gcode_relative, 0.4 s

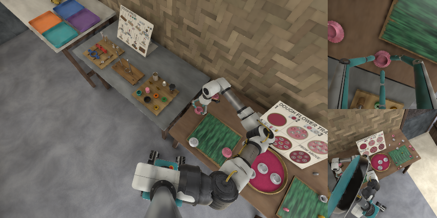R 547 -178 43, 0 -1 -100, -80 60 0, 54, tips 0 -33 199, 29 17 199, -29 17 199. Base. Camera 56 3 1077, 38 8 -92, 20 -98 0

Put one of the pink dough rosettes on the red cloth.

G91 G1 X0.0 Y0.2 Z-17.4
M100 (thumb) 0.0 -3.9 1.4
M100 (index) 6.0 2.7 1.9
M100 (middle) -6.0 2.6 1.9
